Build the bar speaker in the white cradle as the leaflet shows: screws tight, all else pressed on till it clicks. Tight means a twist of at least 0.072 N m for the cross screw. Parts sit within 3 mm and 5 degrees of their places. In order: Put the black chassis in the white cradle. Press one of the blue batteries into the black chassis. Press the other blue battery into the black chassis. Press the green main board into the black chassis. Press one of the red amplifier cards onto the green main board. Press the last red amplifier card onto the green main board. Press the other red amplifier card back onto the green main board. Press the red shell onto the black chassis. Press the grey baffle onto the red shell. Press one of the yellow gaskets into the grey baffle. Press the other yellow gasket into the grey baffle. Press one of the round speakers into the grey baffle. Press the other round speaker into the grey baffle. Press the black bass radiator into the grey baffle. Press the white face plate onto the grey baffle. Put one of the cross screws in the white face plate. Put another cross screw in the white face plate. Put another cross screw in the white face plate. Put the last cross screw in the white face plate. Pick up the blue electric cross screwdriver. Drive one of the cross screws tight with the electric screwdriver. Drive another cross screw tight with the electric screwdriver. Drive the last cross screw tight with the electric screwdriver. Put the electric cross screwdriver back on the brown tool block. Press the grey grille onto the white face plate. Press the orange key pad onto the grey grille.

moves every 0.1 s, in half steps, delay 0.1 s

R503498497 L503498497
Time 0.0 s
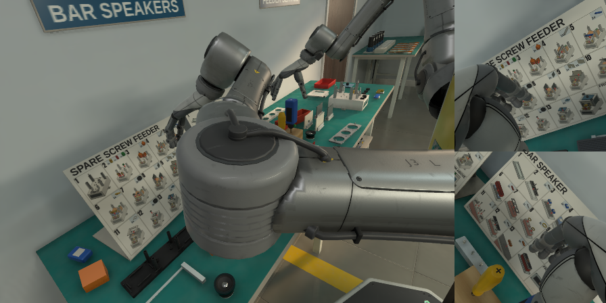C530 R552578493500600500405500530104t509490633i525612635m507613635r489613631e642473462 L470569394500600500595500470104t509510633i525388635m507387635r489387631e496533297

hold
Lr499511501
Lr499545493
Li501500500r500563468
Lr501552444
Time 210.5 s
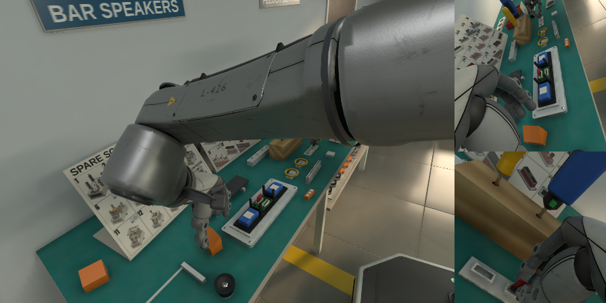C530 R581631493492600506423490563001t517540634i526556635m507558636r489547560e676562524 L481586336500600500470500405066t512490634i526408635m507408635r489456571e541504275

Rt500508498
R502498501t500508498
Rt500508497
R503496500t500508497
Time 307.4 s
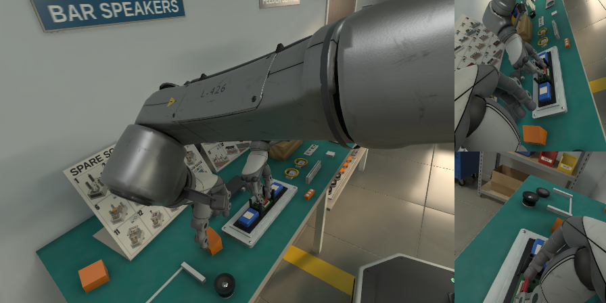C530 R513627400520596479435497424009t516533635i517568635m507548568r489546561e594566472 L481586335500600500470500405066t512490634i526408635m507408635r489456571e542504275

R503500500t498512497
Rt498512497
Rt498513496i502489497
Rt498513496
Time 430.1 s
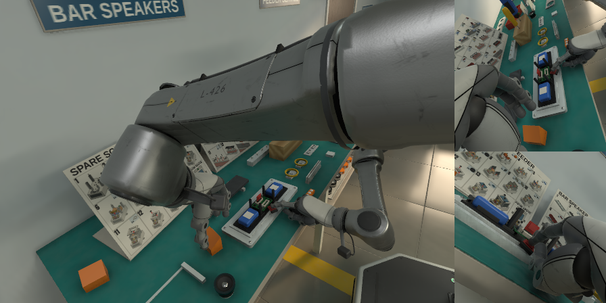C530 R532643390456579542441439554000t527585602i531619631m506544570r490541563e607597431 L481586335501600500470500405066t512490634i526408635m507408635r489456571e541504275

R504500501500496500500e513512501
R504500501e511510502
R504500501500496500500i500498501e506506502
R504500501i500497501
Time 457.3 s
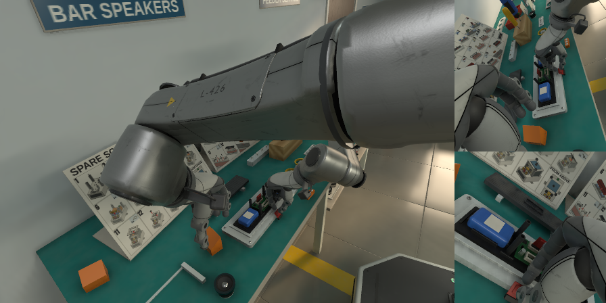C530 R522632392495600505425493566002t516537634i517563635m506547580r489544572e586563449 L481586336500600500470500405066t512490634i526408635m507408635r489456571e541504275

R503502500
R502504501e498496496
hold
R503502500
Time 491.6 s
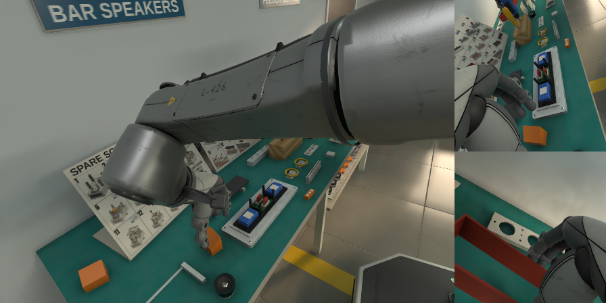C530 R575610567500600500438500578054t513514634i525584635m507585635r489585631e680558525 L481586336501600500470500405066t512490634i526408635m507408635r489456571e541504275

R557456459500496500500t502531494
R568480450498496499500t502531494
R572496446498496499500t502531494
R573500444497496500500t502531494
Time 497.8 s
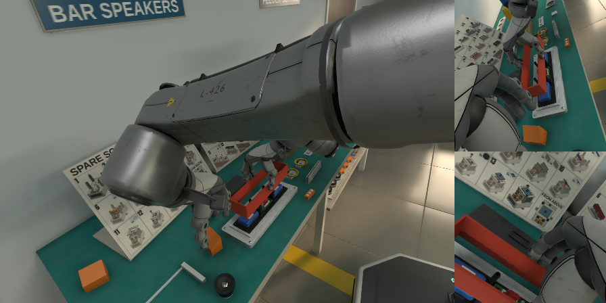C530 R509613400499600500421500562054t513514634i524584635m506585635r489585631e586560455 L481586336500600500470500405066t512490634i526408635m507408635r489456571e542504275

R503506500t501530494
R506512500501502498500t501530494
R506516500t501530494
R503520500t501531494
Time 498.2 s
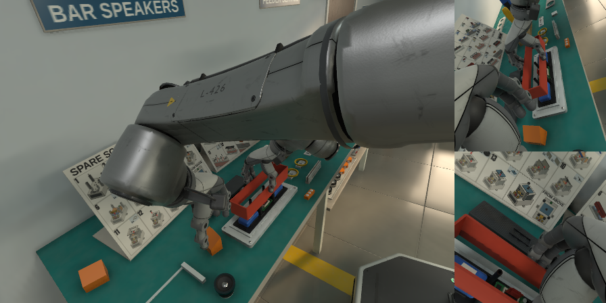C530 R510617400500600500422500563054t513514634i524584635m506585635r489585631e586562454 L481586335500600500470500405066t512490634i526408635m507408635r489456571e542504275

R503522500t501531494
R503522503t501530494
R503520503t501530494
R503520500t501530494
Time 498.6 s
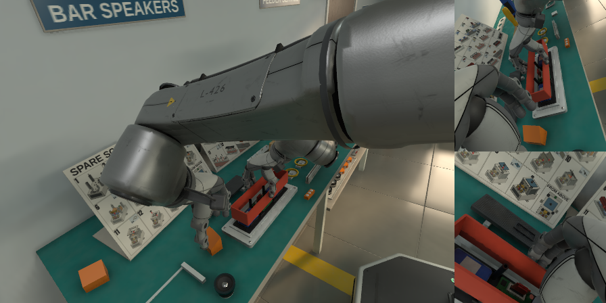C530 R510621400500600500422500563054t513514634i524584635m506585635r489585631e587564453 L481586336500600500470500405066t512490634i526408635m507408635r489456571e542504275

R503518500t501531494
R503514500t501531494e500502494
R503508500t501530494
Rt501530493
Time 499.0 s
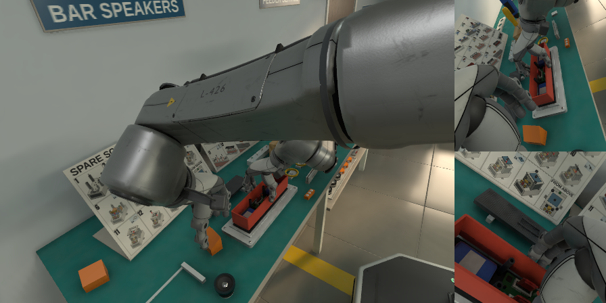C530 R510625400500600500422500562054t513514634i524584635m506585635r489585631e588565453 L481586335501600500470500405066t512490634i526408635m507408635r489456571e542504275

Rt501530493
R504498501t501530494
Rt501530494
Rt501530494
R502498501t501530494
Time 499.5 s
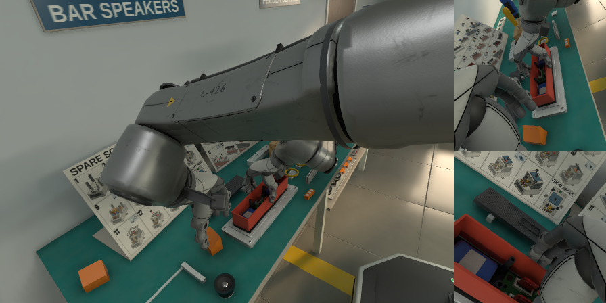C530 R510625400500600500422500562054t513514634i524584635m506585635r489585631e588566453 L481586336500600500470500405066t512490634i526408635m507408635r489456571e542504275

R502500501t500530494
R503502500500498503500t500530494
R504502501t500530494
R503502503t500530494
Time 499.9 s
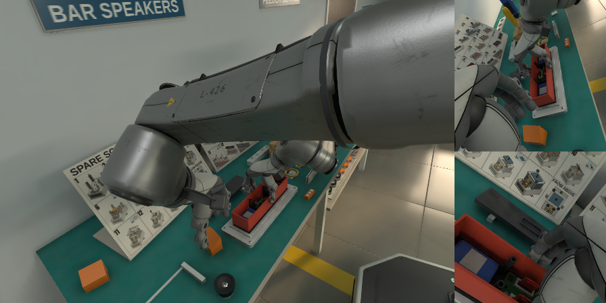C530 R510626400499600500421499562054t513514634i524584635m506585635r489585631e588566453 L481586335500600500470500405066t512490634i526408635m507408635r489456571e542504275

Rt500530494
R503500500t500531494
R503502500t500531494
Rt500530494r500495499
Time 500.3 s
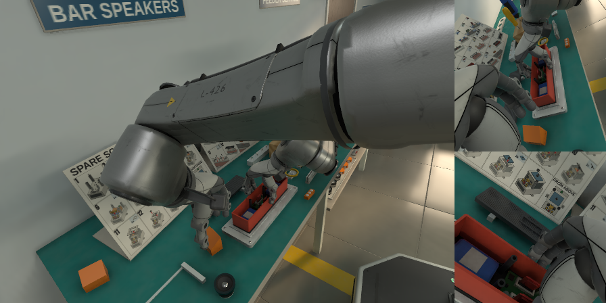C530 R510627400499600500421499562054t513514634i524584635m506585635r489585631e588567453 L481586335500600500470500405066t512490634i526408635m507408635r489456571e542504275

R503500503t500530494
Rt500531494
Rt500531494
R503500500t500531494
Rt500531494
Rt500531494
Rt500530494
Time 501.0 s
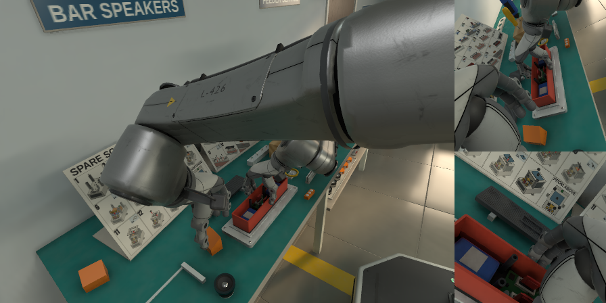C530 R510627400499600500421499562054t513514634i524584635m506585635r489585631e588567453 L481586336500600500470500405066t512490634i526408635m507408635r489456571e542504275

R503502500t500530494
Rt500531494
R504504501t500531494
Rt500530494
R503506500t500530494
R503508500t500530494
R504508501t500530494
Rt500530494r500496500
Rt500530494
Rt500530494
Rt499530494
Rt500535492i499481497m500489498r500495499
Rt501540490i499478496m500488498r500494499
R504510501t501541489i499477495m500488497
Rt501541489
R503512500t501541489
R503514500t501541489
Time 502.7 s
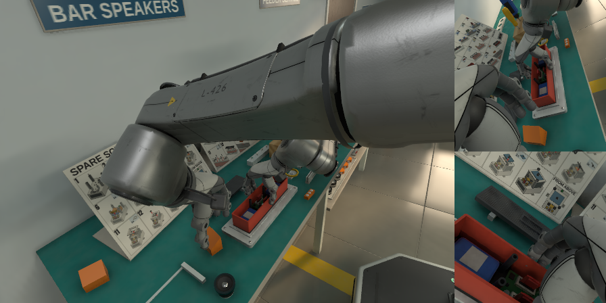C530 R510627400499600500422499562053t513515634i525584635m507585635r489585631e588567453 L481586335500600500470500405066t512490634i526408635m507408635r489456571e541504275

R504516501t501541489
Rt501541489
Rt504541489
R502518501t504541489
Rt504541489
Rt504541489
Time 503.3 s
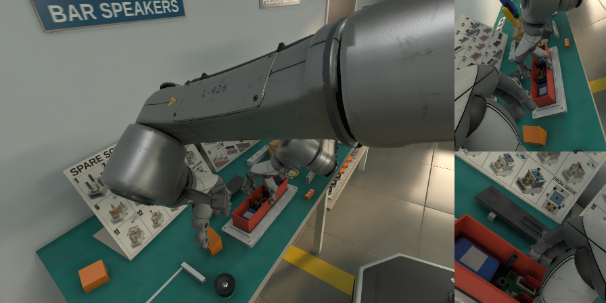C530 R510627400499600500422499562053t513515634i525584635m507584635r489585631e588567452 L482586335500600500470500405066t512490634i526408635m507408635r489456571e541504275

Rt504541489
R504516501t503538491i498479496r500495500
Rt503533493i498482497m500490498r500496500
R504514501t502529495i499484498m500492499
R504510501t502526496i499486498r500497500
R504508501t502524496i499487498m500493499
R504506501t502523497
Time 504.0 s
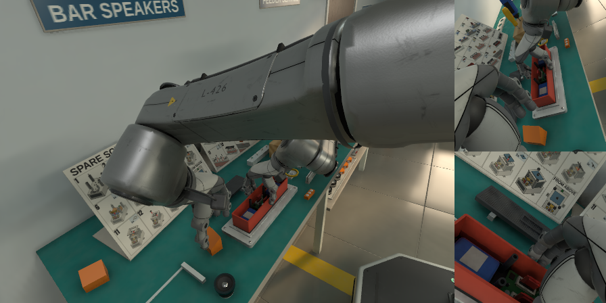C530 R510627400499600500421499562054t513514634i525584635m507585635r489585631e588567453 L481586335500600500470500405066t512490634i526408635m507408635r489456571e541504275

R504504501t502522497i499488498r500497500
R504502501t501521497m500494499
R504498501t502521497i499489499
R504496501t501520498
R503494500t501520498
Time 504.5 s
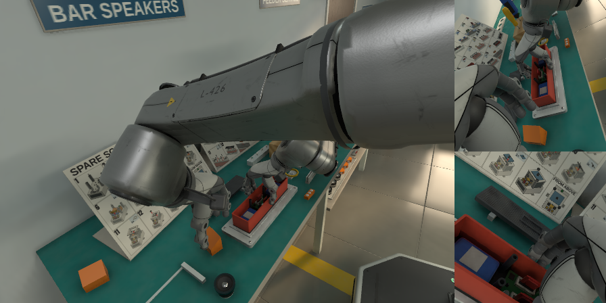C530 R510627401499600500421499562055t513514634i525585635m507585635r489585631e588567453 L481586335501600500470500405066t512490634i526408635m507408635r489456571e542504275

R503494500t501520498
R503494500500500500500t502520498
Rt502520497i500490498
Rt502520497
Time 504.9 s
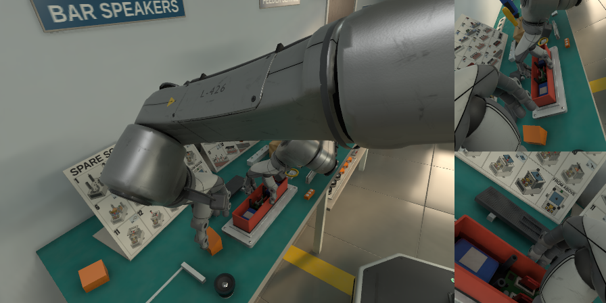C530 R510626400499600500422499562055t513514634i525584636m507585635r489585631e588567453 L481586336500600500470500405066t512490634i526408635m507408635r489456571e542504275

Rt502520498
Rt502520497i499490499
Rt502523497i499488499m499493499
R503496500t502525496i499487499
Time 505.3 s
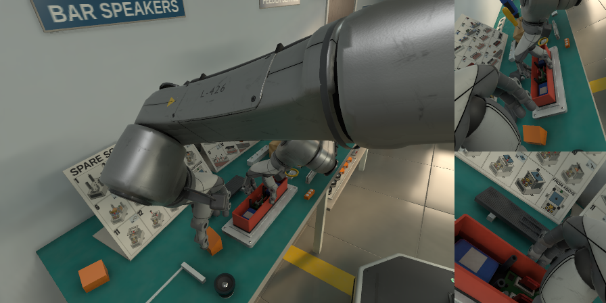C530 R510626400499600500422499562055t513514634i525584635m507585635r489585631e588567453 L481586336500600500470500405066t512490634i526408635m507408635r489456571e542504275

R502494501t502525496i499487498
R503492503501502498500t502525496m500492498
R503492503t502525496
R503492500t502525496i499487498
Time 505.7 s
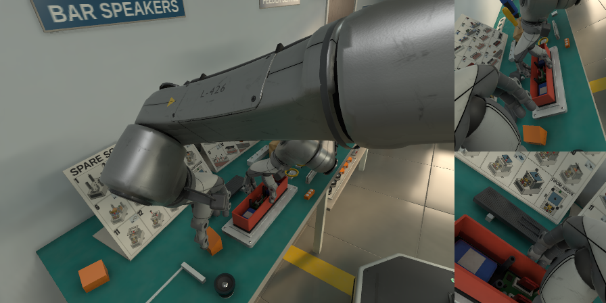C530 R510626401500600501422500563054t513514634i525584635m506585635r489585631e588566453 L481586336500600500470500405066t512490634i526408635m507408635r489456571e542504275

Rt502526496
R502496501t502526496
Rt502526496
Rt502526496
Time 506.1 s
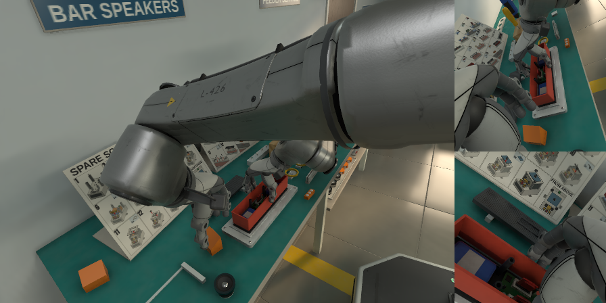C530 R510625401500600501422499563054t513514634i525584636m507585635r489585631e588566453 L481586336500600500470500405066t512490634i526408635m507408635r489456571e542504275

Rt502526496
Rt503526496
Rt503526496
R503500500t503526496
Rt503526496
R503500500t503526496
R504500501t503526496
R504502501t503526496
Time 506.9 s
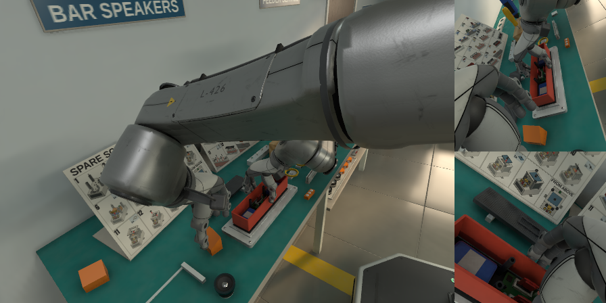C530 R510626400500600501422500563054t513514634i525584636m507585635r489585632e588566452 L481586336500600500470500405066t512490634i526408635m507408635r489456571e542504275

Rt503526496
R503500500t503526496
Rt503526496
Rt503526496
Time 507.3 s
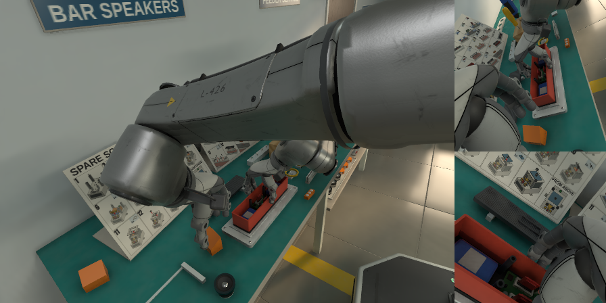C530 R510626400500600501422500563054t513514634i525584636m507585635r489585632e588567452 L481586336500600500470500405066t512490634i526408635m507408635r489456571e542504275

R503498503t503526496
Rt503526496
Rt503526496
R503498500t503525496
Rt503525496
R503498500499500502500t503526496
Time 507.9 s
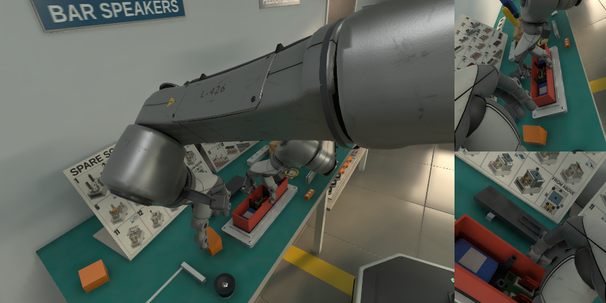C530 R510627400500600501422499563054t513514634i525584636m507585635r489585631e588567452 L481586336500600500470500405066t512490634i526408635m507408635r489456571e542504275

R503500503t503526496
Rt503526496e497494497
R503498500t503526496
R503496500t503526496
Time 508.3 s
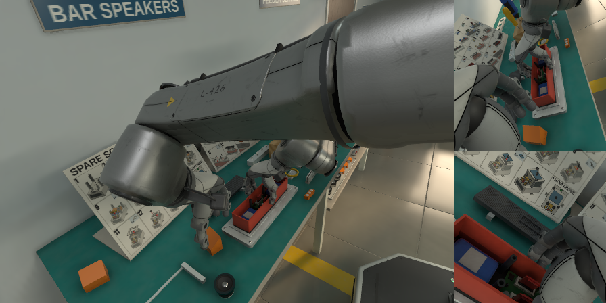C530 R510627401500600500422499563054t513514634i525584636m507585635r489585632e588566453 L481586336500600500470500405066t512490634i526408635m507408635r489456571e542504275

Rt503526496
Rt503526496i498487498
Rt503526496
R503500500t503526496
Rt503526496
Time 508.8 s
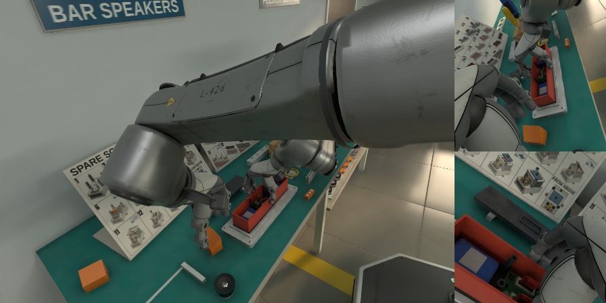C530 R510627401500600500422499563054t513514634i524584635m506585635r489585632e588566453 L481586336500600500470500405066t512490634i526408635m507408635r489456571e542504275

Rt503526496r500496499
Rt503526496
Rt503526496
Rt503525496r500497500
Rt503525496
R502500501t503526496
Rt503526496
Rt503525496
Rt503525496
Rt503525496
Rt503526496
Rt503526496
R503502500t503525496
Rt503525496
Rt503525496
Rt503526496
Rt503526496
Rt503525496
Rt503525496
Rt503525496i500487498
R502504501t503526496
Rt502525496
Rt502526496i499487498
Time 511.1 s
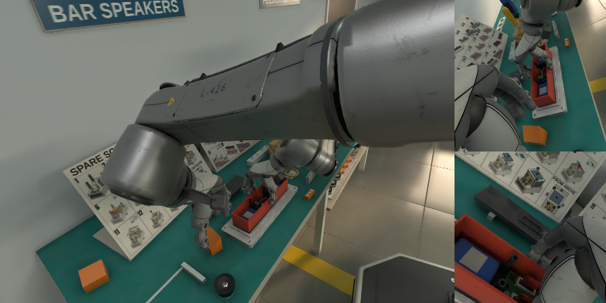C530 R510627401500600500422499563054t513514634i525584635m506584635r489585631e588566452 L481586336500600500470500405066t512490634i526408635m507408635r489456571e541504275

Rt502526496
Rt502526496
Rt502526496
Rt502526496
Rt502526496
R504502501t502526496
R504498501t502526496
Rt502525496
R502496501t502525496
R503494500t502525496
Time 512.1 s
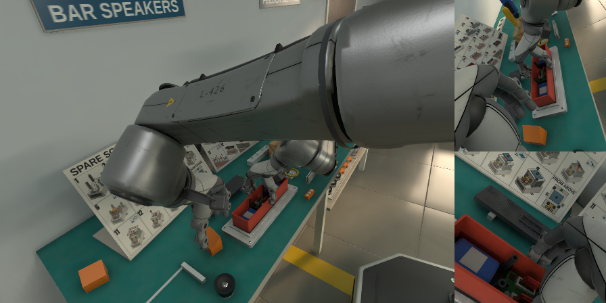C530 R510627401500600500422500563054t513514634i525584635m506584635r489585631e588566453 L481586336501600500470500405066t512490634i526408635m507408635r489456571e541504275

R503492500502498501500t502526496
Rt502526496
Rt502526496
Rt502526496
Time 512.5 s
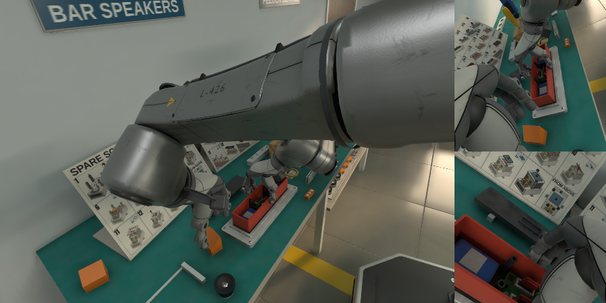C530 R510626401499600501422499562054t513514634i525584635m506584635r489585631e588566453 L481586336500600500470500405066t512490634i526408635m507408635r489456571e542504275

Rt502526496
Rt502526496
R503496503t503530494i499484497m500492498r500496499
R503494503t504541489i498478495m500488497r500494499
R503492500t504542488
Rt504542488
Rt504542488i499477495
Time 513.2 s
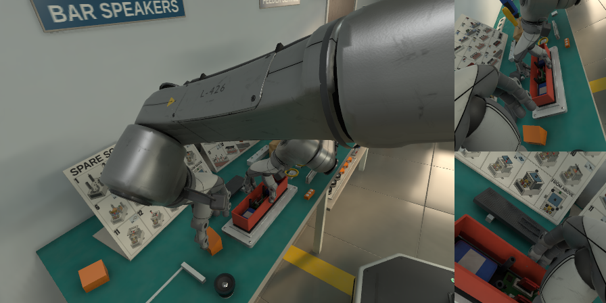C530 R510626401499600501422499562054t513515634i524584635m507584635r489585631e588566453 L481586336500600500470500405066t512490634i526408635m507408635r489456571e542504275

R503500500t504541488
R504502501t504541488
R503504503t504542488
R502504501t504542489
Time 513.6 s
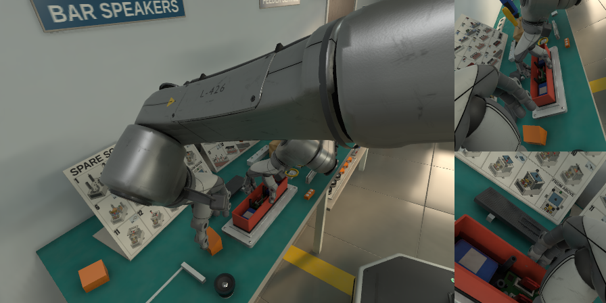C530 R510626401499600501422499562054t513514634i525584635m507584635r489585631e588566453 L481586336500600500470500405066t512490634i526408635m507408635r489456571e541504275

R502504501t504542489
R503504503t504542488
R503504503t504542488
R503506503t504542488
R504508501t504542489
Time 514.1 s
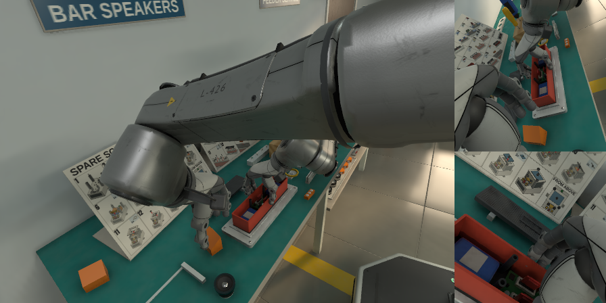C530 R510627401499600501422499562054t513514634i525584635m507584635r489585631e588567453 L481586335500600500470500405066t512490634i526408635m507408635r489456571e541504275

R504512501t504542489
R504514501t504541489
R504516501t504541489
R506520502t504541489
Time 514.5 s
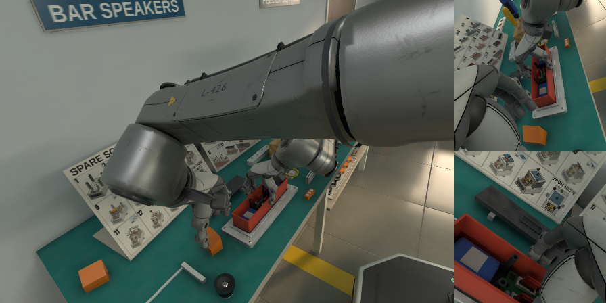C530 R510627401499600501422499562053t513515634i525584635m507584635r489585631e588567452 L481586336500600500470500405066t512490634i526408635m507408635r489456571e541504275

R506522502t504541489
R506524502t504541489
R506526502t504541489
Rt504541489
R506526502t504541489
Rt504541489
Rt504541489
Rt504539490i498479496r500495499
R506524502t503535492i499481496m500490498
R506522502t503532493i499482497r500496500
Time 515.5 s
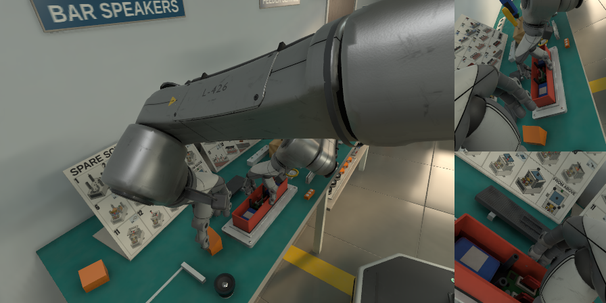C530 R510628401499600501422499562054t513515634i525584635m507585635r489585631e588567452 L481586335500600500470500405066t512490634i526408635m507408635r489456571e541504275

R504518501t502530494i499483497m500491498
R504514501t502529495i499484498
R504510501t502528496i499485498m499492499r500496500
R504506501t502527496
R504504501t502527496i499486498
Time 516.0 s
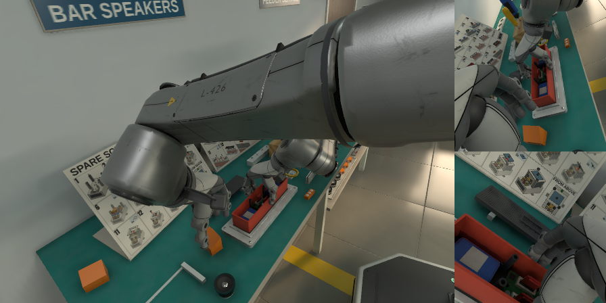C530 R510627400499600501422499562054t513514634i525584635m506585635r489585631e588567452 L481586336500600500470500405066t512490634i526408635m507408635r489456571e541504275

R503500503t502526496
R503498503t502526496
R504496501t502526496
R503494500t502526496
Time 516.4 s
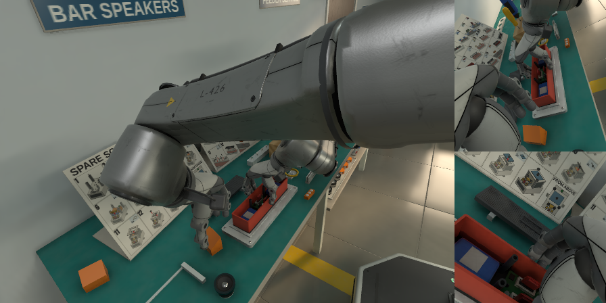C530 R510627401499600501422499562054t513514634i525584635m506585635r489585631e588567453 L481586335501600500470500405066t512490634i526408635m507408635r489456571e541504275

Rt502526496e494492498
Rt502526496i499487498
Rt502526496
Rt502526496
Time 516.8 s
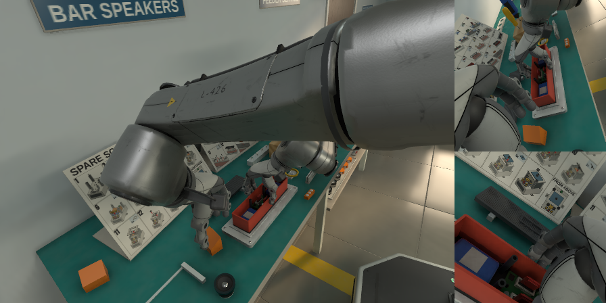C530 R510627400499600501422499562054t513514634i525584635m506585635r489585631e588566453 L481586335500600500470500405066t512490634i526408635m507408635r489456571e542504275

Rt502525496
Rt502525496
Rt502526496
Rt502526496
R504500501t502525496m500493498
Rt502525496
R503500503t502526496
R502500501t502526496
